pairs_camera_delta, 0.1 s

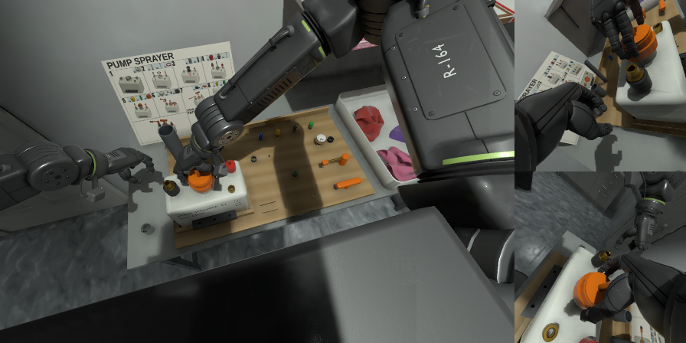R -143 13 527, 11 47 88, -99 9 7, 68, tips 13 -1 104, 20 80 106, 5 80 105, -9 34 56, -18 34 49. L -302 10 554, 0 48 88, -57 72 -40, 21, tips 12 -23 105, 20 -56 105, 5 -56 105, -8 -34 55, -18 -33 50. Base. Head -15 61. Camera 682, 0 -48 -88

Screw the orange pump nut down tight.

R: position x=-4 y=-3 z=-1 rotation rx=-0.2 ry=-10.9 rz=-17.3 grip=-1 thumb thumb_x=+0 thumb_y=-1 thumb_z=+0 index index_x=+0 index_y=+0 index_z=+0 middle middle_x=+0 middle_y=-1 middle_z=-1 ring ring_x=+0 ring_y=+0 ring_z=+0 little little_x=+0 little_y=+0 little_z=-1 | L: position x=+0 y=+0 z=+0 grip=+1 thumb thumb_x=+0 thumb_y=+0 thumb_z=+0 index index_x=+0 index_y=+0 index_z=+0 middle middle_x=+0 middle_y=+0 middle_z=+0 ring ring_x=+0 ring_y=+0 ring_z=+0 little little_x=+0 little_y=+0 little_z=+0 | base forward=+0 left=+0 turn_left=+0.0
